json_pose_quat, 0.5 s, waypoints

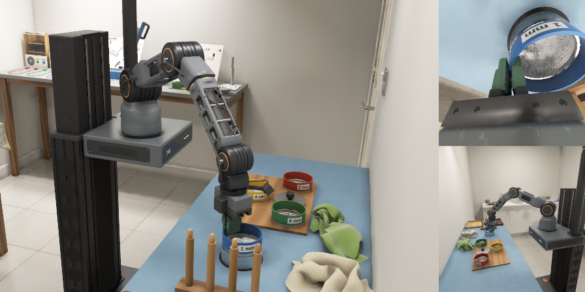R 486 -359 67, 0 0 -100, 77 -63 0, 6. Base. Camera 731 -1376 656, -26 91 -33, 96 28 4
{"arm": {"position": [0.486, -0.359, 0.067], "rotation": [0.000, 0.904, 0.427, 0.001], "gripper": 0.006}, "base": [0.000, 0.000, 0.000]}

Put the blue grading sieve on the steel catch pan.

{"arm": {"position": [0.486, -0.359, 0.058], "gripper": 0.000}}
